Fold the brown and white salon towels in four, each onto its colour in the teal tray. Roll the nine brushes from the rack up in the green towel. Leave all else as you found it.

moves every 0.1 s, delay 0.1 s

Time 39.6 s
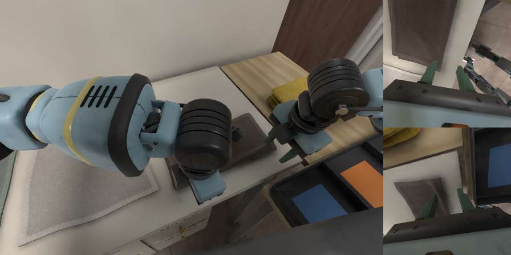C552 R554604313496600509540510409048e629543283 L502604292496600509541509409047e427548290 E488552

R503485505498486498500 L503484506498483498500
R504484507498485498503 L503483508498482498504
R505484509498485498500 L503483511498482498500
R506484510498485498503 L504484513498482498500
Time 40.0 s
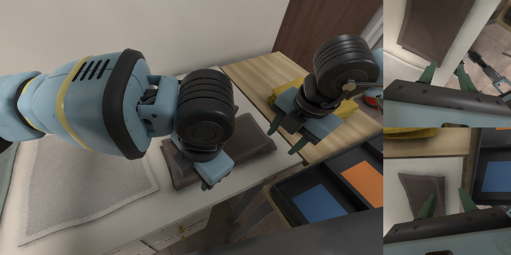C552 R556597316497600505559506420054e629540284 L503597294498600505563505422051e427546290 E488552

R507485511498485498500 L504485514498482498500
R506485511498485498503 L504487514498483499504
R506487511498485498500 L505489513498483499500
R507488510498485499500 L505492511498483498500e505494501
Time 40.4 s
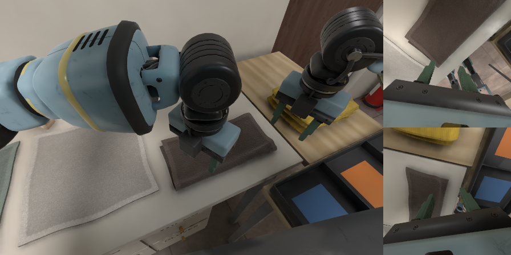C552 R559590320499600501576501435060e628538285 L505591300499600501581501442055e429544290 E488552

R506489509499486499500e499495501 L505494511499483499500
R506490509500487499500 L505495511500483500500
R505490509500487500500 L505496510501483500500
R505492508500487500504 L504498509500483500505
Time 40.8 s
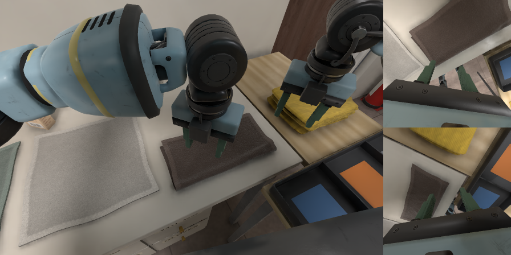C552 R561586325500600500588500453060e627536285 L507588305500600500594500465055e432541291 E488552

R505491508500487500500 L504496510500483500500
R506491508500487500500 L504497510500483499500
R506491508500487500500 L505497509501483500500
R505492508500487500503 L505498509500483500500
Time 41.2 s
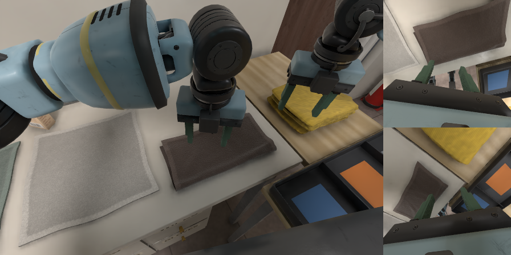C552 R564582328500600500596500471064e627536285 L509587310501600500600499490060e434541291 E488552

R505493508500487500500 L505498509500484500500
R506493508501487500500 L505498509500484500500
R506494507501487500500 L505498509501483500503
R506495507500487500503 L505499509500483500500
